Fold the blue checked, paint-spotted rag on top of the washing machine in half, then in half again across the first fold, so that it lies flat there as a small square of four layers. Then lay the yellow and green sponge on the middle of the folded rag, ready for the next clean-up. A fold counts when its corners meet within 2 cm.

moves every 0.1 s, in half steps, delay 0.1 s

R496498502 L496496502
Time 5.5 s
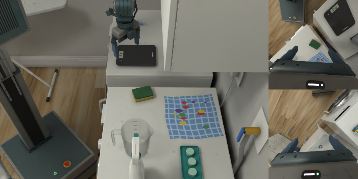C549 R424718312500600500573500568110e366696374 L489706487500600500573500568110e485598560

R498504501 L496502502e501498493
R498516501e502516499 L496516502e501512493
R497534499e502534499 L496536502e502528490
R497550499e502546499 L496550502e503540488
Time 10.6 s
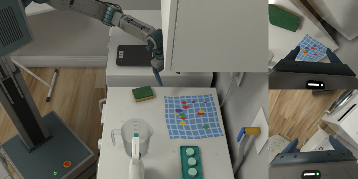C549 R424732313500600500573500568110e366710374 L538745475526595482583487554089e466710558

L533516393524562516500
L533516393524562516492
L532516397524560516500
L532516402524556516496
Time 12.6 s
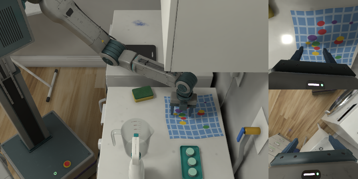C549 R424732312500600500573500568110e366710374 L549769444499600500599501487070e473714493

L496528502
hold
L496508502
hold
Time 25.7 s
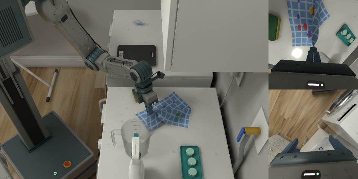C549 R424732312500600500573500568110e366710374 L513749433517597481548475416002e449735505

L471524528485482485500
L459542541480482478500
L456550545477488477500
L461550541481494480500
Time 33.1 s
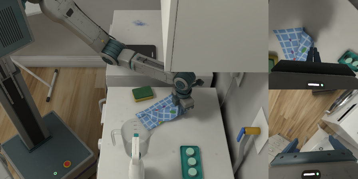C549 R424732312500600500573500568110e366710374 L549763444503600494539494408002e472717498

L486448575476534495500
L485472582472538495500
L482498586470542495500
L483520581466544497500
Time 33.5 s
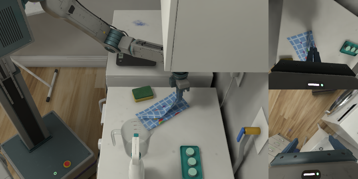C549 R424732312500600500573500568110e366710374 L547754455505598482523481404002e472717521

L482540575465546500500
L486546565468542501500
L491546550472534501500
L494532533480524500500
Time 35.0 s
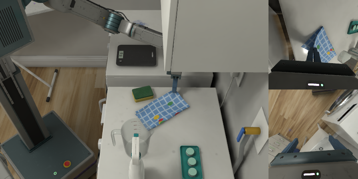C549 R424732312500600500573500568110e366710374 L544764474492588453485452414002e470713546

hold
L498508505
L497522512
L496528515
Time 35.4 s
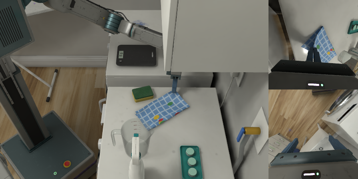C549 R424732312500600500573500568110e366710374 L544765474492588453484452414002e470713546

L496526515500500500520
L498516510
hold
hold
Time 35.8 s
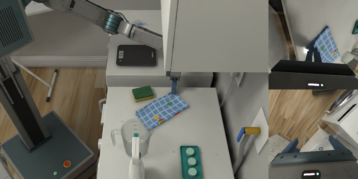C549 R424732312500600500573500568110e366710374 L544770477491588453485452414017e469714546

L497494503502502499500
L500486522512500497500
L504472540526500495500
L507450536544498492500
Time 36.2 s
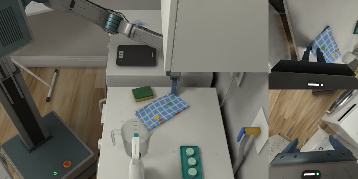C549 R424732312500600500573500568110e366710374 L544769479492590456484456412022e469713547

L506432519553492492500
L504440500545470498500
L505460491528444503503
L504480490513426505500
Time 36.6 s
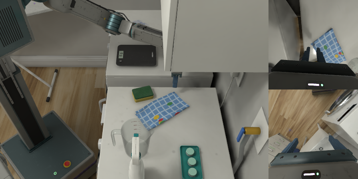C549 R424732313500600500573500568110e366710374 L545760482497598480489479403022e471712544

L503488492505420507500
L502490490504420505500
L503490488504420505505
L504492483504420505500
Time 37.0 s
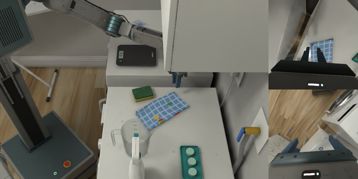C549 R424731313500600500573500568110e366710374 L546758480502599486540486409027e472713541

L503492481503418507500
L502494484503418507500
L503492486505418507500
L503492486504420505500
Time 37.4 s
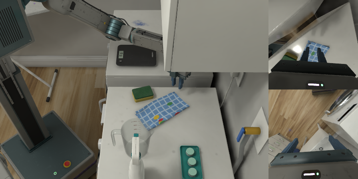C549 R424732312500600500573500568110e366710374 L547757477504599490579491440027e472715536

L503492486504420505504
L502494484505420507500
L502494484505420507505
L502494484505418507500
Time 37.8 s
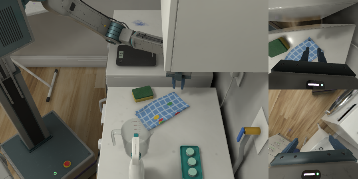C549 R424732313500600500573500568110e366710374 L548757474504600495599495484032e473716530

L502492484504420505500
L502492484504420505500
L500492485504426505500
L499494487502438506500
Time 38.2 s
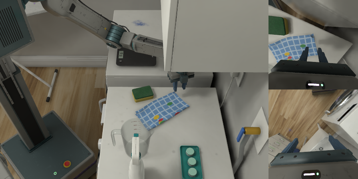C549 R424732312500600500573500568110e366710374 L549756471502600499594499533032e474716523

L501494491502454504500
L498494496501474502500
hold
hold
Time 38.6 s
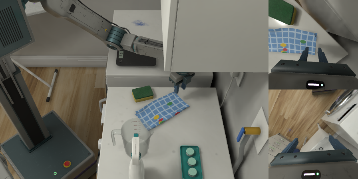C549 R424732312500600500573500568110e366710374 L550756470500600500583500556032e475715519

L497496499
hold
L497498499500496500495
L493506503502480499500
L486516508503460497485
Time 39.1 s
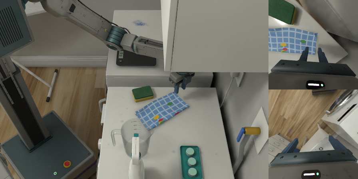C549 R424732312500600500573500568110e366710374 L550756470500600500583500557032e475715519

L481526510505440496500
L478532514505428496491
L477536512505422496500
L477538512505424496500
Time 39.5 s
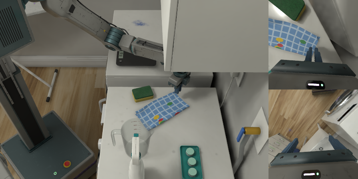C549 R424732312500600500573500568110e366710374 L547760471501600503560497580007e472718521

L481538510503438497500
L486538508504456498500
L490538507502476499500
L494538502500490500503
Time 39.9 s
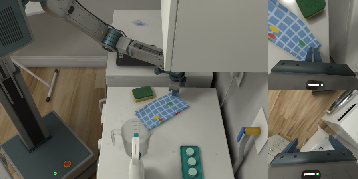C549 R424732312500600500573500568110e366710374 L544767473501600506525494597007e469721522

L496526502500498500503
L498510501500500500509
L498498505
L500498511500500500518
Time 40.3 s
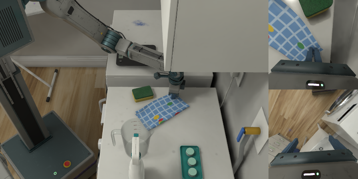C549 R424732312500600500573500568110e366710374 L544773474501600506521494598009e468722521

L500498515
L501498517500500500529
L501498517
L501498517500500500511
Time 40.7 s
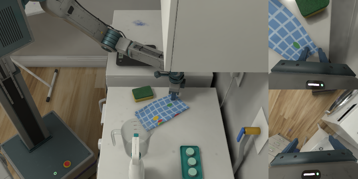C549 R424732312500600500573500568110e366710374 L544773476501600506521494598039e468721523

L501498517
L500498515
L498498512
L499494507
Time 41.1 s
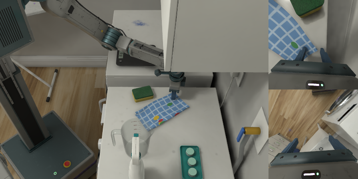C549 R424732312500600500573500568110e366710374 L545772478501600506521494598050e468721525

L498474501
L498450496502504499496
L503440488500522500500
L505444481498544501491
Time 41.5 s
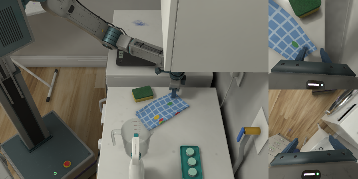C549 R424732312500600500573500568110e366710374 L545769479501600506521494598050e469720526

L508454473494562502500
L510460467494572502486
L512464467495574504500
L512466467495572504500
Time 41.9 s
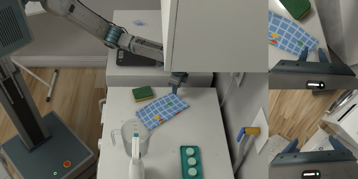C549 R424732312500600500573500568110e366710374 L547761475501600503551496586036e472718524

L510470472496560502500
L504476479496546502500
L500486489498526501500
hold
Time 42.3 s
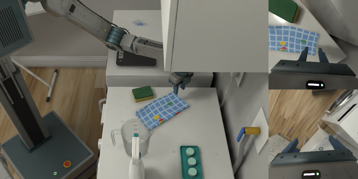C549 R424732312500600500573500568110e366710374 L549756469500600501580500560036e474716519

hold
hold
L498516501
L498536501499500503500
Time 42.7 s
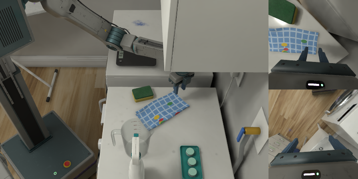C549 R424732312500600500573500568110e366710374 L549756469500600500583500556036e474715519

L497556503497498503500
L498562505495498504500
L498558505495498504500
L498546505
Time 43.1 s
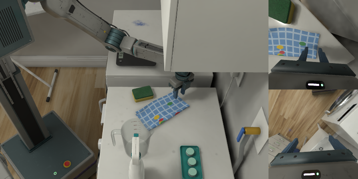C549 R424732312500600500573500568110e366710374 L549766469497600498582503557036e473717518

L498536501
L496528500500500500485
L495518498
L492506497500500500473
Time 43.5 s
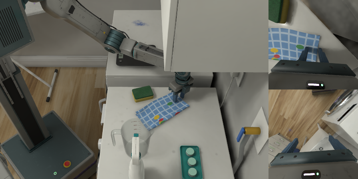C549 R424732312500600500573500568110e366710374 L549773470496600497582505557036e472718516

L490500496
L486500493
L485502491
L483502492
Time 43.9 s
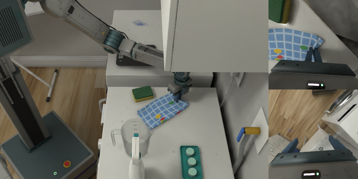C549 R424732312500600500573500568110e366710374 L548773469496600497582505557008e472718516

L487502495
hold
hold
L496502500502500499495
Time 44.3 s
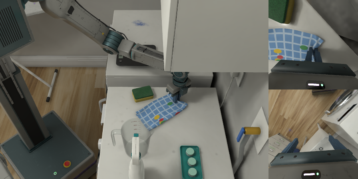C549 R424732312500600500573500568110e366710374 L546773468496600497582504557008e471719516

hold
L496502500500500500500
hold
L496498500
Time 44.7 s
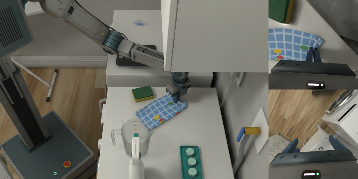C549 R424732312500600500573500568110e366710374 L546773467497600498582504557005e471719516

L490484498
L486466493
L483452490
L483450490
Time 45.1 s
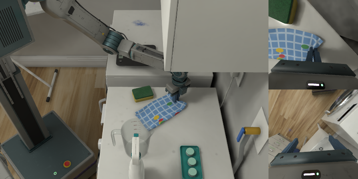C549 R424732312500600500573500568110e366710374 L545770467497600497582504557004e470720517

L487466495
hold
L496494500
hold
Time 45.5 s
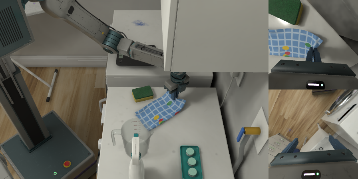C549 R424732312500600500573500568110e366710374 L543765466497600498582504557004e470719518

hold
L483480492505500491500
L471462484507500482500
L459448476512500473500
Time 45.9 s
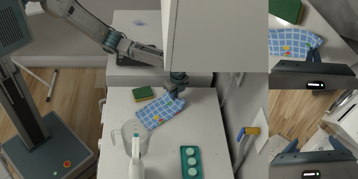C549 R424732312500600500573500568110e366710374 L542764465499600499582501557004e470720518

L455442471515500468500
L448442465516500467500
L445446463514500466500
L440460460513500469500
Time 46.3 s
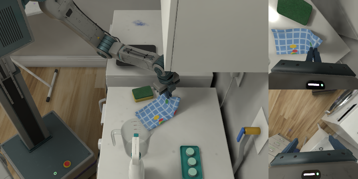C549 R424732312500600500573500568110e366710374 L534754460518598507581481556004e463726517

L436474458512500471500
L442486462509500476500
L452492468507500482500
L470496480
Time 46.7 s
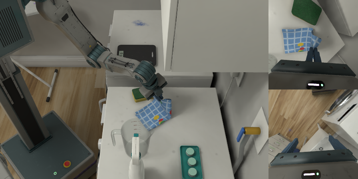C549 R424732312500600500573500568110e366710374 L524750453535593513576464554004e451734509

L485498491502500495500
hold
hold
hold
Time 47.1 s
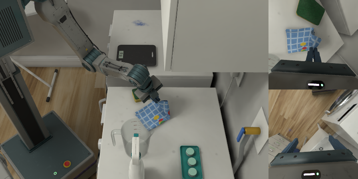C549 R424732312500600500573500568110e366710374 L522750451538592514575461554004e446736505

hold
hold
L486506493501500487500
L474514485503500472500
L465524478506502463500
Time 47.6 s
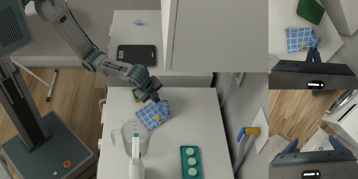C549 R424732312500600500573500568110e366710374 L521750450539591514574460554004e445737505

L459528476508502457500
L459536474511500460500
L461540475512500462500
L468536481511500469500
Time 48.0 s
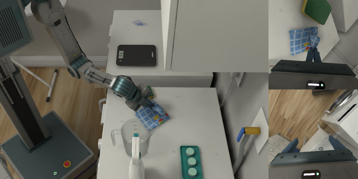C549 R424732312500600500573500568110e366710374 L515756446559579517563442551004e425743500

L474530485509500476500
hold
L492508497503500492500
L498500501
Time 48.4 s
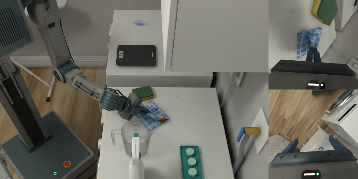C549 R424732312500600500573500568110e366710374 L510762443570568522553430548004e411745496

hold
hold
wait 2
L500496504
L502496504
